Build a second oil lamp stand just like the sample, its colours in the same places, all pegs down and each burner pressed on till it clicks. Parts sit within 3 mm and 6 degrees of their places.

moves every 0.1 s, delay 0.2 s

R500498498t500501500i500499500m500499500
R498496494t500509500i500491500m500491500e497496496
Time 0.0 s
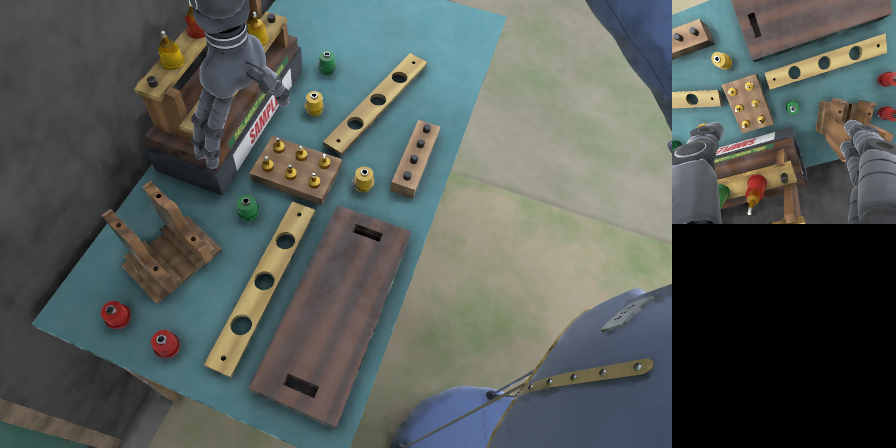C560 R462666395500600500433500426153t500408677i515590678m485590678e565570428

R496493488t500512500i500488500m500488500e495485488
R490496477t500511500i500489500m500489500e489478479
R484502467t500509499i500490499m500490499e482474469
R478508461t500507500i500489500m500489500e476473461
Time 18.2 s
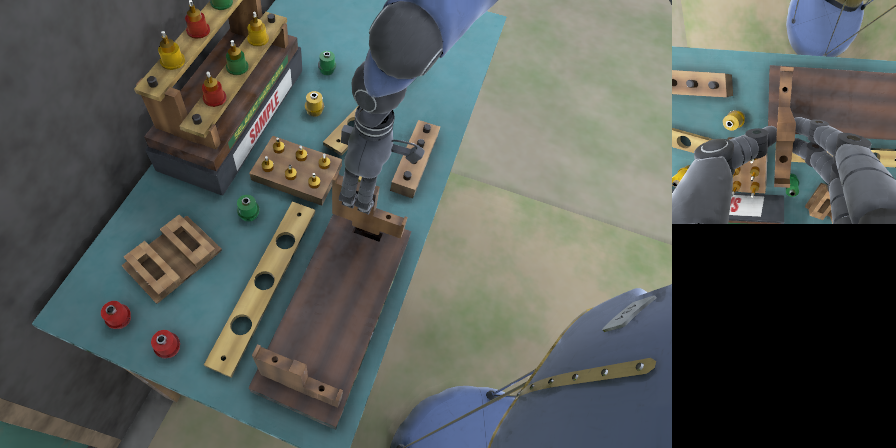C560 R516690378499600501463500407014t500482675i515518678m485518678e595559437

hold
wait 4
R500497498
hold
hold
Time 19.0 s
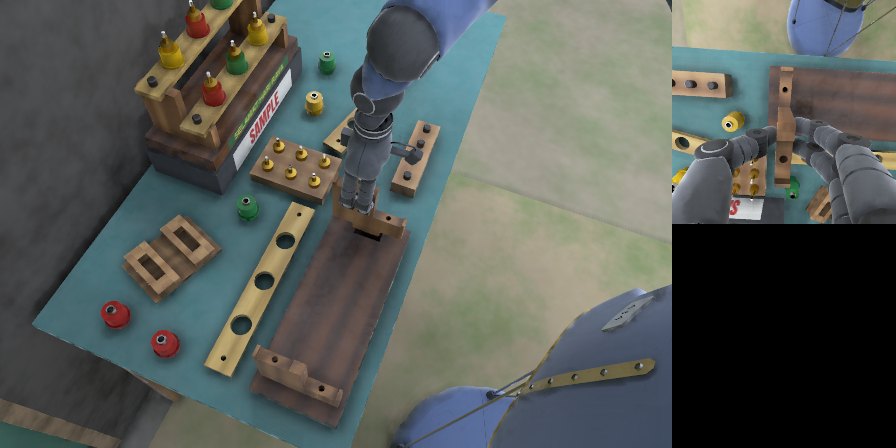C560 R516691378500600501463500407014t500482675i515518678m485518678e594559437

R500498498
hold
R501500499499500500500
R502505499497500501500
R503507499497500502500
R502507499498500501500
R500506498
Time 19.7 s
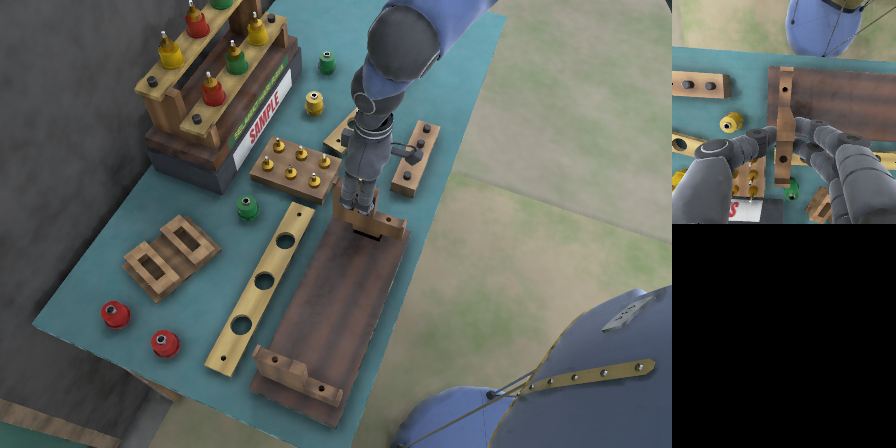C560 R516692378499600499463498407014t500482675i515518678m485518678e596561439

R499506498
R500506498
R501506499
R501505499
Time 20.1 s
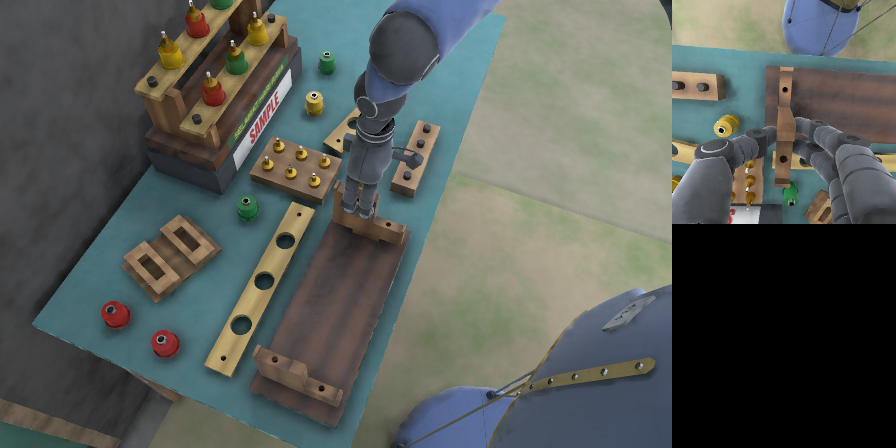C560 R517696378498600497464496407014t500482675i515518678m485518678e596564441

R500503499
hold
hold
R500500499t500515494i500486495m500486495
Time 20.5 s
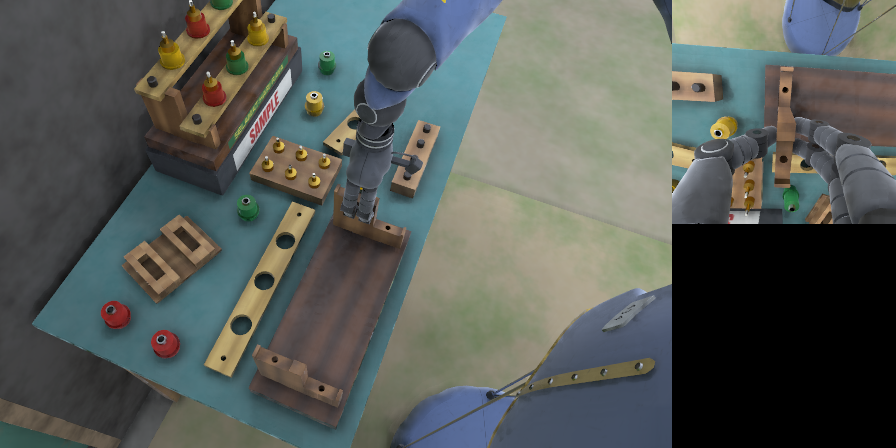C560 R517699378498600497463496407014t500482675i515518678m485518678e595566442

Rt500505498i500495498m500495498
Rt500499500i500501500m500501500
Rt500498500i500502500m500502500
Rt500497500i500503500m500503500
Rt500496500i500504500m500504500
Rt500487500i500513500m500513500
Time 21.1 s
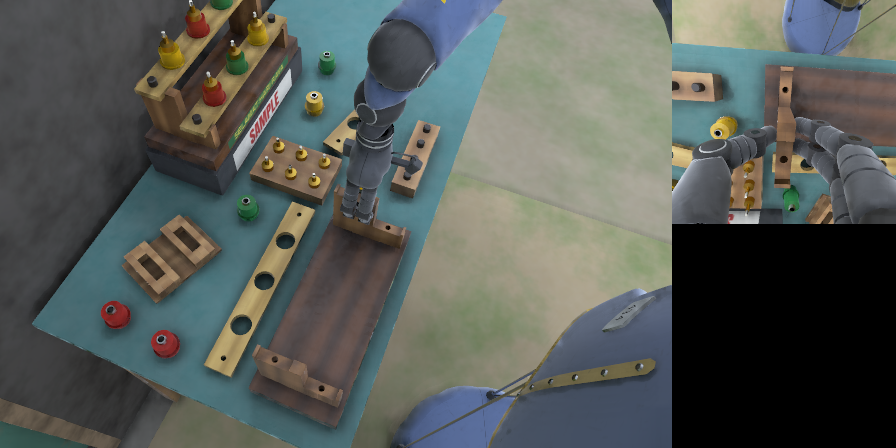C560 R517699378498600497463496407019t500480676i515521678m485520678e595567442

Rt500479501i500520500m500520500
R500498498t500475501i500524500m500524500
hold
hold
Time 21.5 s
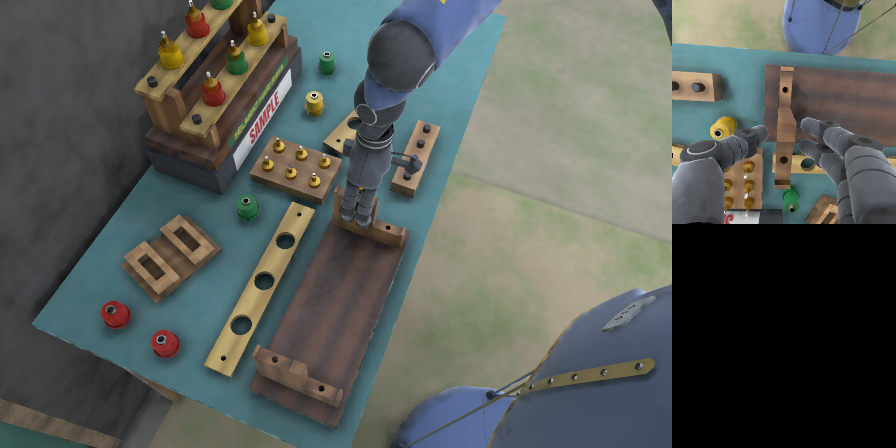C560 R517699378498600497463496407049t500464676i515535678m485535678e595567442

hold
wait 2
R500497499
R500491499
R500482499e507490497
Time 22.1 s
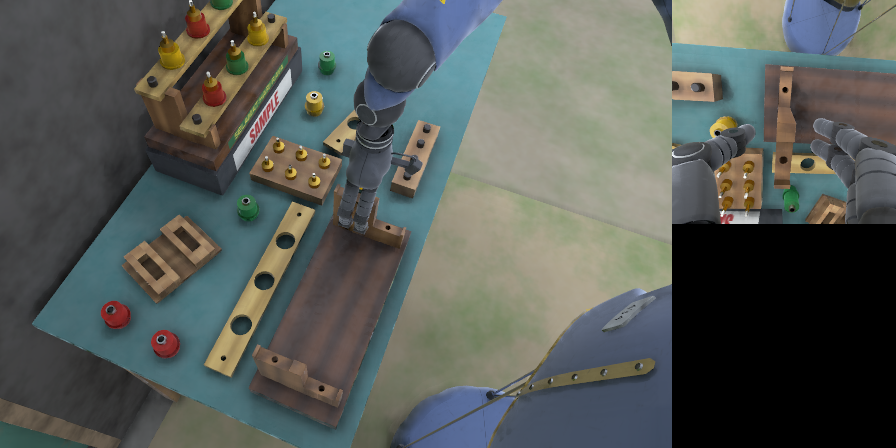C560 R517699378498600497463496407075t500451677i515548678m485548678e595567442

R501471501500501500500e514483496
R502464506500504500500e520482497
R503468517500510500500
R504477527500515499500
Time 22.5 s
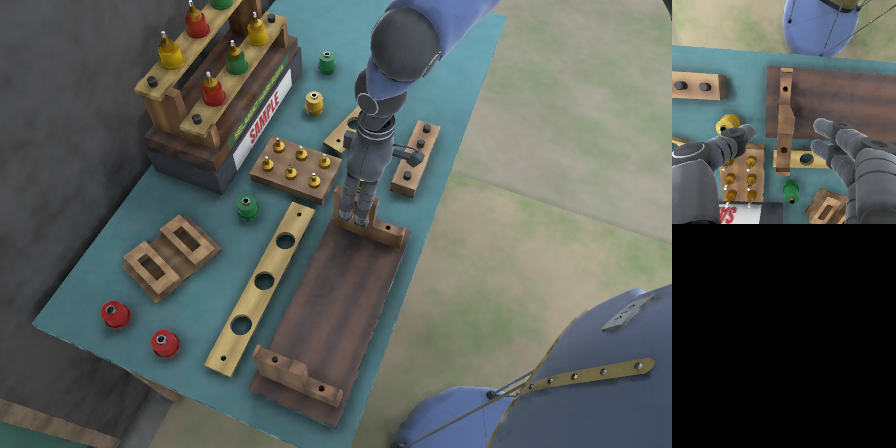C560 R517692378498600497463496407075t500451677i515548678m485548678e598562440

R504489532500517499500
R504499532501518500500
R505505531501518500500e517510509
R505508531501518499500e515511509
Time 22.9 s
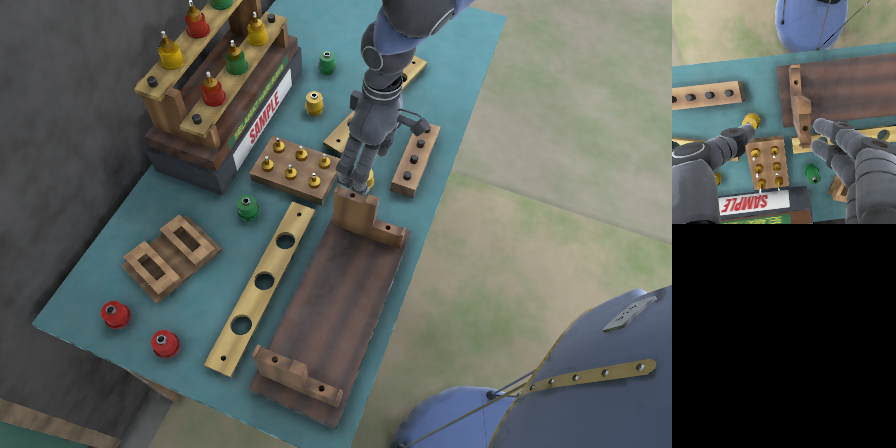C560 R518682389498600497445496416075t500451677i515548678m485548678e609559442

R505509532501518499500e514513510
R505510531501518500500e514514510
R505510532501518500500e514514510
R505510532501517500500e513515509
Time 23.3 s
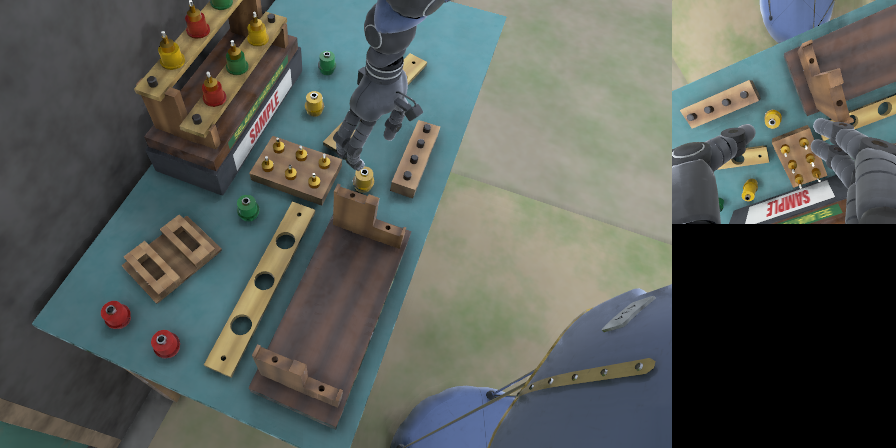C560 R520686404498600498424497435075t500451677i515548678m485548678e616563446

R505510532501518500500e512514508
R505510531501518500500e511515508
R504509531501517500500e512514508
R505510532501517500500e510514507
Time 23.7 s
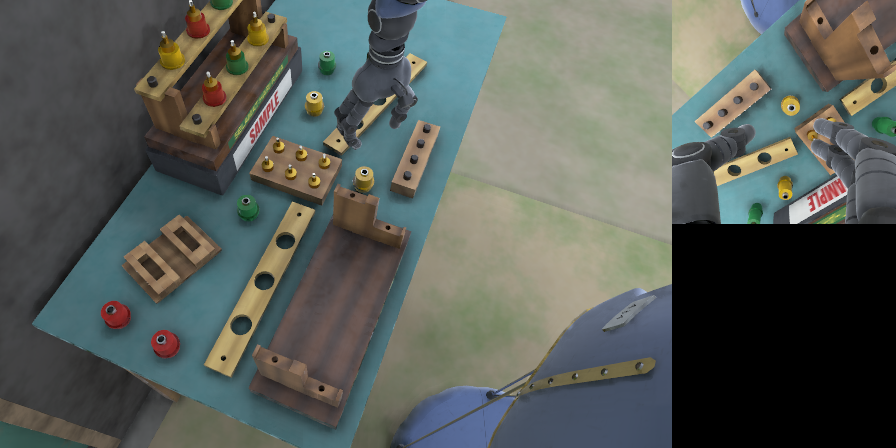C560 R522692419498600498409497458075t500451677i515548678m485548678e622569450

R505509531501518500500e509513506
R505509531500518500500e508513506
R505510532500518500500
R505510531501517500500
